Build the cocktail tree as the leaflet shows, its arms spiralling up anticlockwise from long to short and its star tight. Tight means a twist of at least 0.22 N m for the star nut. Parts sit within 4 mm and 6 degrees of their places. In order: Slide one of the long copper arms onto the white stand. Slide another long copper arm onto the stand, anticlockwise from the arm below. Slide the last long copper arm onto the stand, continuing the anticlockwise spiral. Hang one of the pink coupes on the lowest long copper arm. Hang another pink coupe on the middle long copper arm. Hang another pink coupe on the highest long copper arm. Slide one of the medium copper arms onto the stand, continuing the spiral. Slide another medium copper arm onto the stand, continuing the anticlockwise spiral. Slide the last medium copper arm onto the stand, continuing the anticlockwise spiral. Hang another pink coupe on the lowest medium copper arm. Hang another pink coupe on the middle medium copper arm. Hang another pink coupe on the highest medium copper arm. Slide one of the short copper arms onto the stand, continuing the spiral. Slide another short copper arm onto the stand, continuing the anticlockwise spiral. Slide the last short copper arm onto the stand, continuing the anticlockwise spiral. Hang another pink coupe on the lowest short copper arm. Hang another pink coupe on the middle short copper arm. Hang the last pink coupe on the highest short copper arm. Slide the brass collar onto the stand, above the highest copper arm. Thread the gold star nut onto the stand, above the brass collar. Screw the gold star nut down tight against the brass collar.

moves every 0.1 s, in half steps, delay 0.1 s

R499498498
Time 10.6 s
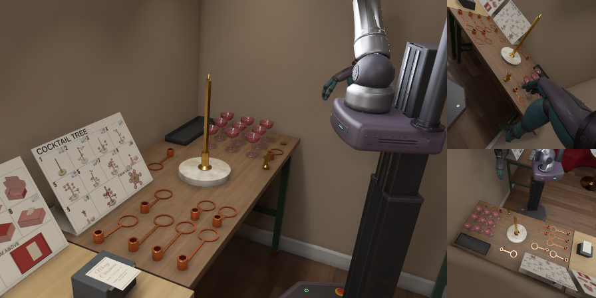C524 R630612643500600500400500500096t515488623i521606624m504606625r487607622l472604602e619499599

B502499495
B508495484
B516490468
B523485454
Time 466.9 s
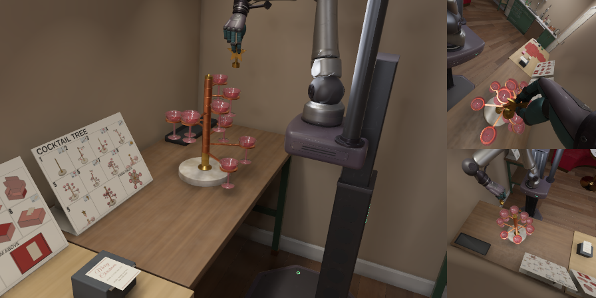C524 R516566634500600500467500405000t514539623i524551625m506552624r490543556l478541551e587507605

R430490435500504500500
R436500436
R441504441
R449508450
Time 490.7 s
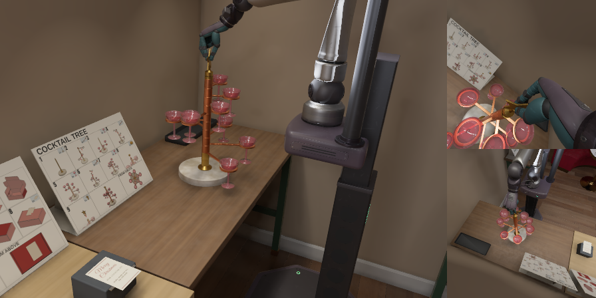C524 R493572615500600499405500532000t515538624i523550626m509551625r490543556l478542551e595499568

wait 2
R502494499500504500500
R502496499500510500500
R502498499500518500500
R504498499500526500500t507532484m496485492
R504498499500534500500
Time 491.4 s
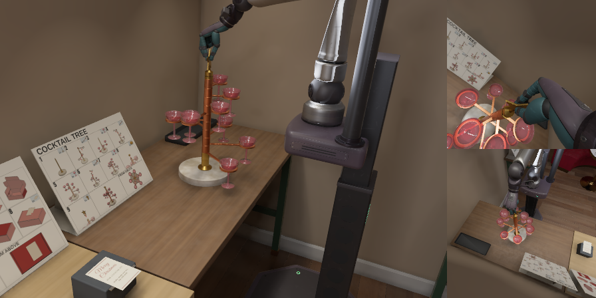C524 R493572615500600499407500538000t515538624i523549625m509551625r490543556l478542551e595499567

R504498501500540500500
R504500501500544498500e496502491
R504498501500546498500e497500497
R504498499500546498500
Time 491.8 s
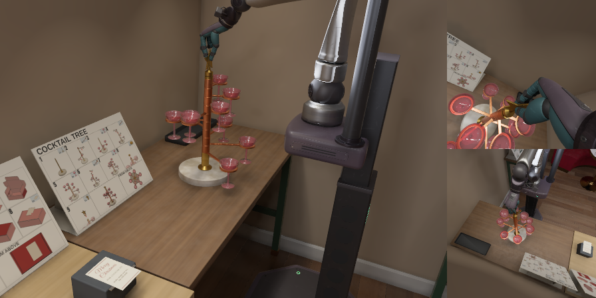C524 R493572615500600499417500555000t514538624i523550626m506552625r490543556l478542551e595499566

R504500499500546500500
R506500500500546500500
R506498500498546500500
R506498501500546500500
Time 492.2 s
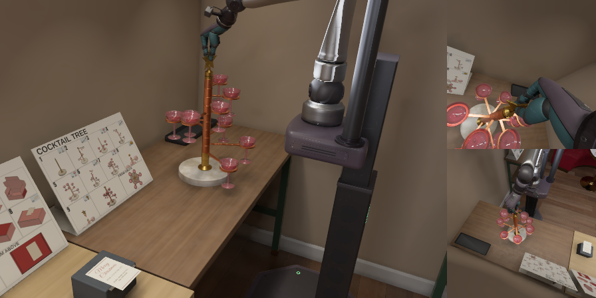C524 R493572615500600499434500575000t514538624i523550626m506552625r490543556l478542551e595499569

R506498501500546500500
R506498501500546500500
R504498501500546498500
R504498501500546498500
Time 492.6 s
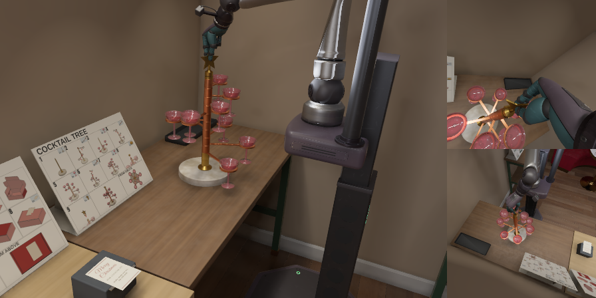C524 R493572616499600499457500590000t515538624i523550626m506552625r490543556l478542551e594500581

R504498501500544498500
R504498499500544500500
R504500499500544500500
R504500499500546500500
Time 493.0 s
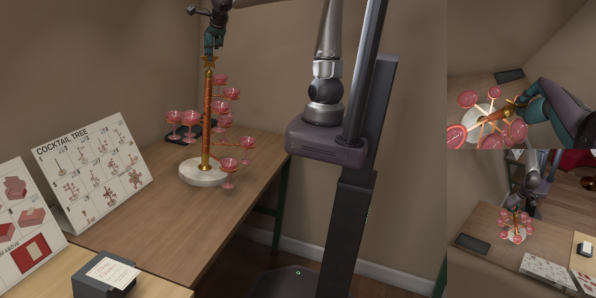C524 R493572616500600500485500599000t515538624i523550626m506552625r490543556l478542551e586502591

R504498499498546500500e455516538
R504500499498546500500t507532484i496485493
R504500499498544500500
R504498499500540498500
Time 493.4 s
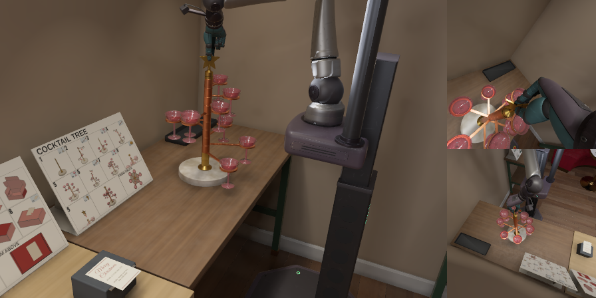C524 R493572616500600499509501600000t515538624i524550626m506552625r490543556l478542551e581504595

R504498499500536498500i494487495m498485491
R502498499500528500500
R502498499500520500500
Ri495485494m497484490
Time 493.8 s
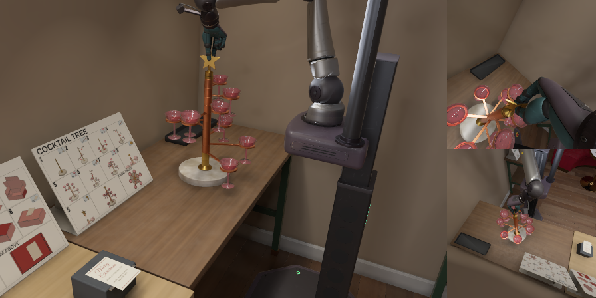C524 R494572616500600500532500595000t515538624i524550626m508552625r490543556l478542551e574506598

hold
hold
R504498499t507532484i498483493m498485491
hold
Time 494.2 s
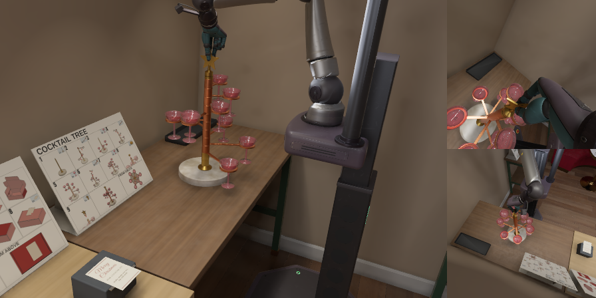C524 R493572616500600500534500594000t515538624i519551625m506551625r490543556l478542551e573506598

hold
Rt502518493i496492497m499493496
Rt498501500i496500500m501500500
Rt499498500i495503501m500502500
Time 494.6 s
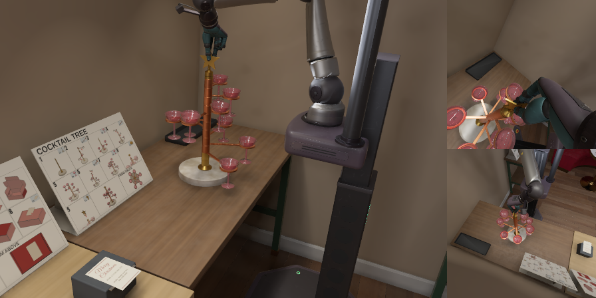C524 R494572616501600500535500594000t517537624i525550626m506551625r490543556l478542551e573506598

Rt499497500i497505501m500504500
Rt500491499i497513500m500511500r500499502l500499501
Rt500479499i499529497m500519499r500497503l500498505
Rt500470500i500537497m500529500r500498506l500499504
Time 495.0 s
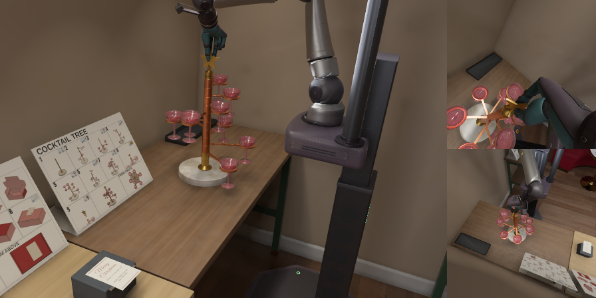C524 R493572616500600500534500594007t515533624i521555627m506556625r490543556l478542551e573506598

Rt500465500i502537499m500532501r500499504l501498504
Rt500474500i502527500m500533501l501499504
Ri502514500m500523500r500500502l501499504
Rt500492498i501505499r500500502
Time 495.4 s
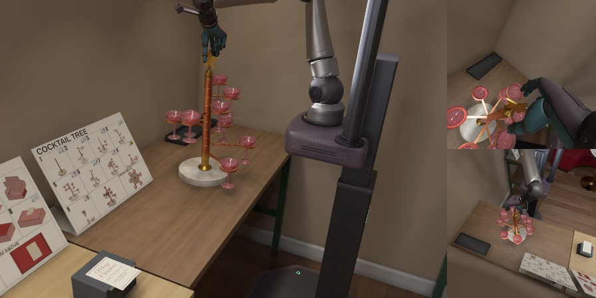C524 R493572616500600500534500594093t515493624i522602625m507599626r490540561l479539557e573506598

Ri501502499r500500502
Rr500500502l500500501
Rt500499500r500500502
Rr500500502
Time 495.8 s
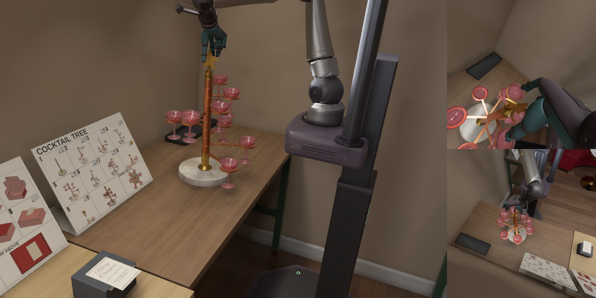C524 R494572616500600500534500594096t515487623i523601626m506606626r490540564l479539559e573506598

hold
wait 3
R502500500500498500500
R502500500500492500500
R502498500500484500500
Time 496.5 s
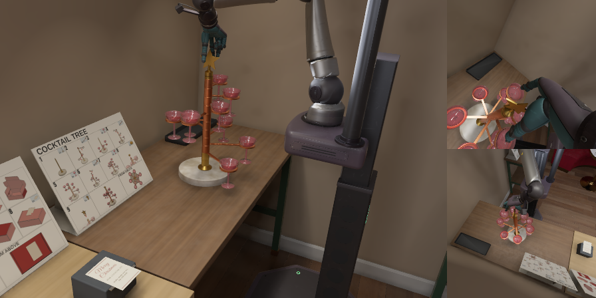C524 R493572616500600500534500594096t515488623i523601626m506606626r490540566l479539559e574506598

R504498501500478502500
R504498501500470502500e529492493
R502498500500464502500
R502498500500458500500
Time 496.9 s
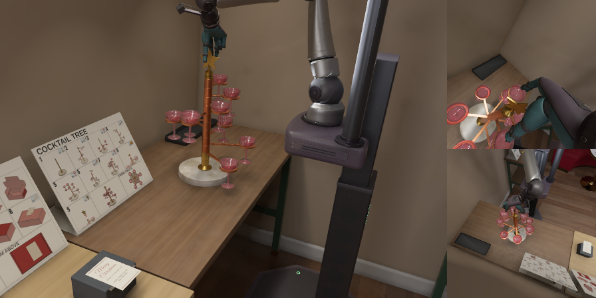C524 R493572616500600499520501598096t515488623i523601626m506606626r490540566l479539559e578505597

R502498500500454500500
R502498499500452500500
R502498499500452502500
R502500499500452502500
